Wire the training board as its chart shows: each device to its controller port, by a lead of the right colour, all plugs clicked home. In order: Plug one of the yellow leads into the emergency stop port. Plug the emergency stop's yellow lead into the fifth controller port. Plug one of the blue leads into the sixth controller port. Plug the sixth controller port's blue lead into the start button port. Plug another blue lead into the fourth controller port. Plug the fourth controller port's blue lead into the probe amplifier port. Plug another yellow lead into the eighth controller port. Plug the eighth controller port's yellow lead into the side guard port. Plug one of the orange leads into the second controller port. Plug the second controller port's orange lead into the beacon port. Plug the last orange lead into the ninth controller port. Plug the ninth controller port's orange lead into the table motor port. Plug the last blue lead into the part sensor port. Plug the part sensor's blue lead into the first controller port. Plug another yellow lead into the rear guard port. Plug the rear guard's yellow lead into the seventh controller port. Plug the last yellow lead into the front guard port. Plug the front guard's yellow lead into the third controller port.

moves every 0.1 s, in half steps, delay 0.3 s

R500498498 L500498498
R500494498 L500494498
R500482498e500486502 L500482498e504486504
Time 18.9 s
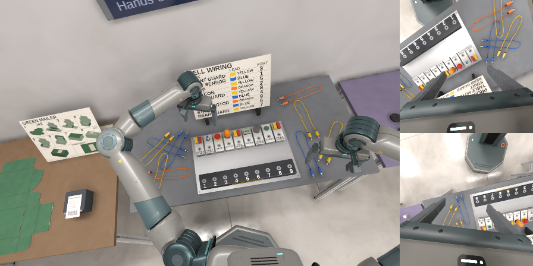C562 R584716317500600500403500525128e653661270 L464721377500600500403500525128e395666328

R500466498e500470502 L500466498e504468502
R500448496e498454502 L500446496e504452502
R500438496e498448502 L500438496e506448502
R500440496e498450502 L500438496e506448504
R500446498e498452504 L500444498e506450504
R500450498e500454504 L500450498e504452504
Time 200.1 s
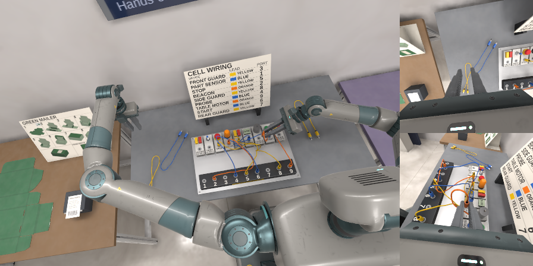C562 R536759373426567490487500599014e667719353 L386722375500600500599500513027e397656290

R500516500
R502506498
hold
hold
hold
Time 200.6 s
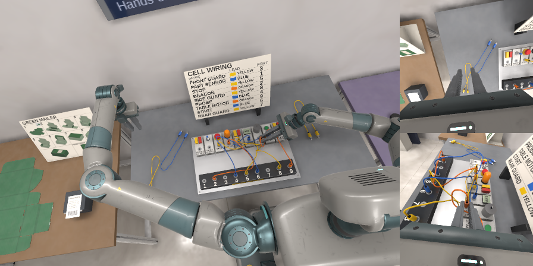C562 R535769372426567490487500599014e665726350 L386722375500600500599500513027e397656290

R502508502
R501516506
R500518514
R499512524
R498504530
R500500534
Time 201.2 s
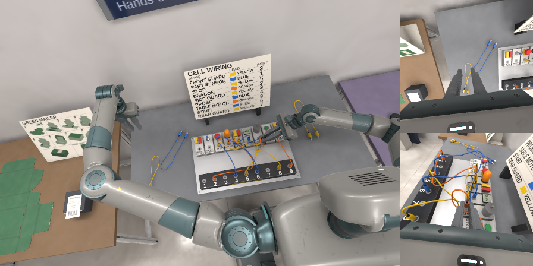C562 R535770372426567490487500599014e665727350 L386722375500600500599500513027e397656290

R499500526
R500500516
R501504506
R502506502
R502512500
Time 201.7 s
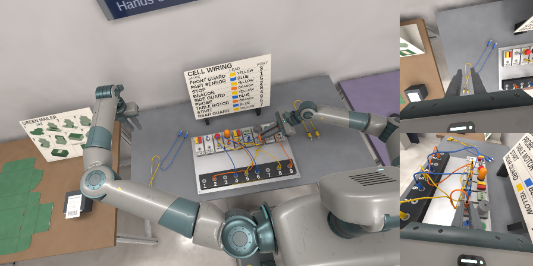C562 R534772378426567490487500599014e662727351 L386722375500600500599500513027e397656290

R502518498
R504526499
R504532499e495508495
R504532499
hold
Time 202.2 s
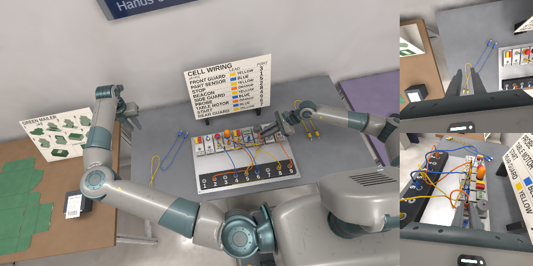C562 R534773379426567490487500599014e662727351 L386722375500600500599500513027e397656290

hold
hold
hold
R502508498
R502490498
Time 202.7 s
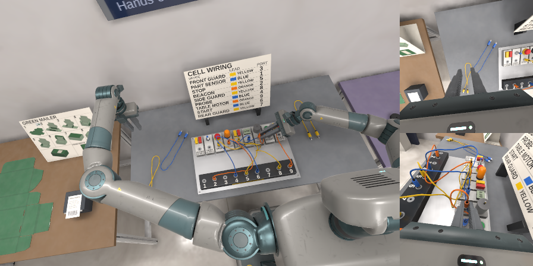C562 R534774379425565490486499599014e662728350 L386722374500600500599500513027e397656290

R502476498
R502464498
R504462499
hold
R502490496
hold
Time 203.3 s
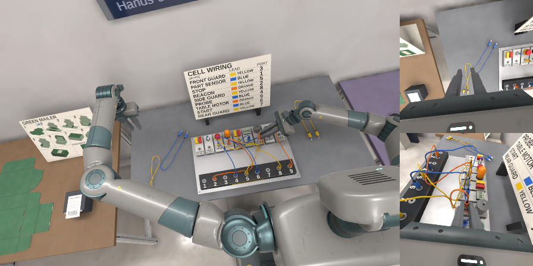C562 R534772380427567490487500599014e662726352 L386722375500600500599500513027e397656290

hold
hold
hold
R502504500
R500512502
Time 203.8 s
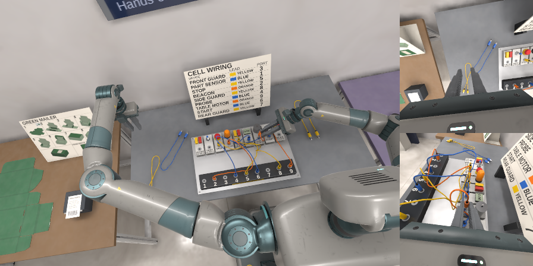C562 R534769379426567490487500599014e662725352 L386722375500600500599500513027e397656290

R500516502
R500514498
R503508490
R504504482
R505500474
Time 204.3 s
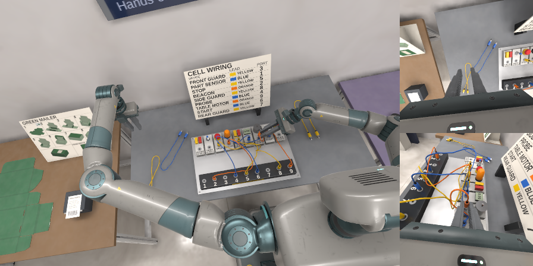C562 R534771380426567490487500599014e662725352 L386722375500600500599500513027e397656290

R506500470
R505498476
hold
R501496504
R500496516
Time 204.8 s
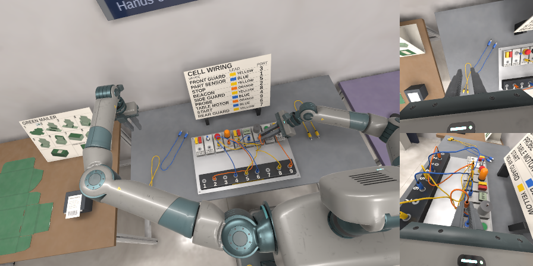C562 R534772376426567490487500599014e663726351 L386722375500600500599500513027e397656290

R499494522
R499496520
hold
R501498506
hold
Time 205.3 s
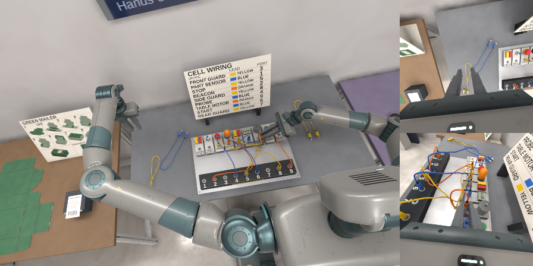C562 R534772378426567490487500599014e662726351 L386722375500600500599500513027e397656290

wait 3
R504500500
hold
R504504500
R502508498
R502516498
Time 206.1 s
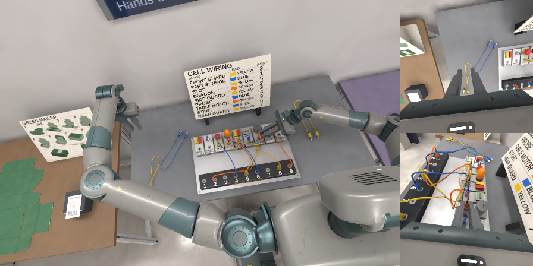C562 R534772379426567490487500599014e662726352 L386722375500600500599500513027e397656290

R500524498
R502530498
R502528498
hold
hold
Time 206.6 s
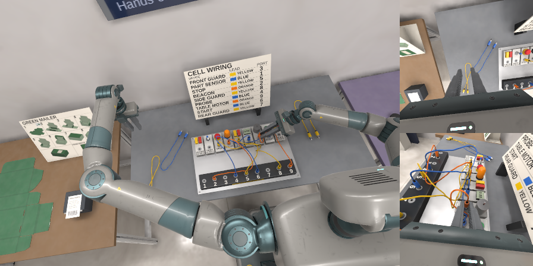C562 R534773379426567490487500599014e662727351 L386722375500600500599500513027e397656290

hold
hold
R502508498 L510508499
R502500498500500496510 L520522501502502500500
L536542501511506495500
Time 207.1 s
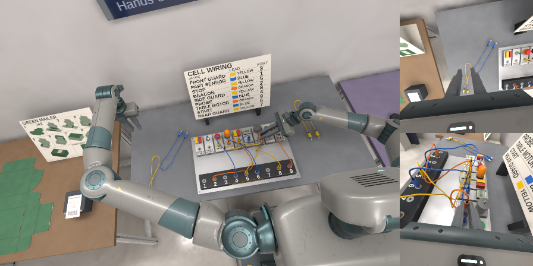C562 R534775379425566490487500599014e662728350 L386722375500600500599500513027e397656290

L548558502521514491500
R502494496 L559572499536522484500
R505494495 L565582498547528482500
R512488498 L568586501553530482500
R522476501 L570588503555532483500
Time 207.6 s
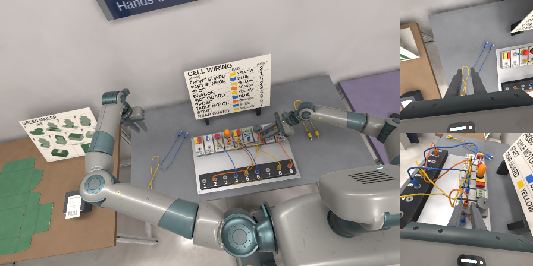C562 R534775380426567490487500599024e661728351 L392730376503600507600496508027e396659286

R538448505 L572588505556532485500
R552418506 L572588503558530487500
R558384507 L570584503558528489500
R560362507498502498503e550418516 L566578500556524491500
R563356512491508491500 L554566501549520494500
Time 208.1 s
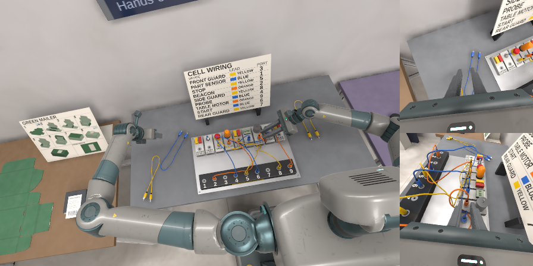C562 R538770380427567490487500599024e664726351 L406749376520589540597486482027e391670267

R571366515486516484500 L542556499541514497500
R588390523481522477500 L530544500531510498500
R607416530479526473500 L526534501524508499500
R623436536477528471500 L524526503520506499500
R630446538479528471500 L522524503518506500500
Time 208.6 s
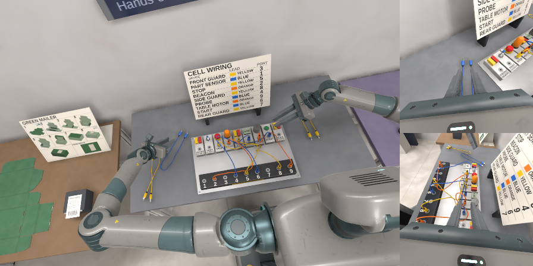C562 R551742383430571492493505600027e675709353 L418764377533569564592491462027e391676259

R632452541479530471500 L520524504518504500500
R632454541481530471500 L519524508518504500500
R632454541483532472500 L526532519516504500500e507548523
R632454541484532470500 L531536530514504500500
R632454541486532470500 L528532534
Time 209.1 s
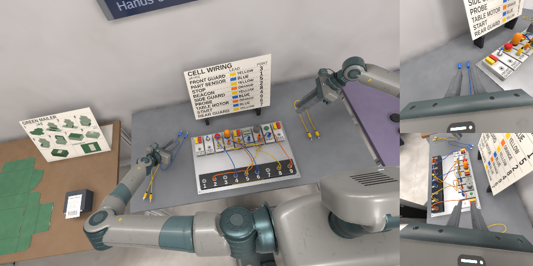C562 R577729391444583493517519597027e685693352 L423771378537559572590497457027e391681260

R632456541487534472500 L523524527506502501500
R632456541489534472500e522448485 L512514518
R630460538491532475500 L509506509
R611480534495522479500
R587506527496514487500
